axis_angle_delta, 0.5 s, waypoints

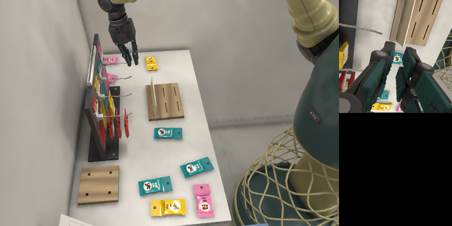R 732 -405 306, -18 9 -98, -96 22 19, 14. Base. Camera 836 439 951, -19 -63 -75, -96 28 0

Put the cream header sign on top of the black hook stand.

position: -8.9 -3.2 -18.0; rotation: -0.16 -0.97 0.18 19.7; gripper: 4.0
base: 0.0 0.0 0.0
